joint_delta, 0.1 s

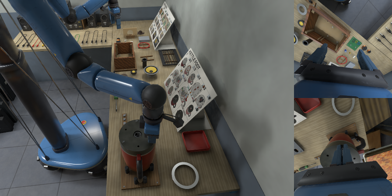R joints 55 33 65 0 -99 153, 395 -663 233, 0 0 -100, -47 -88 0, 8. L joints 12 18 97 0 -114 -3, 520 309 270, 0 0 -100, -16 99 0, 94. Torso joints 827. Base. Camera 229 -1019 841, 27 66 -70, 93 -38 0

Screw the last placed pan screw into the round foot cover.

R499503494500502501515 L500500499500500500500 B500500500
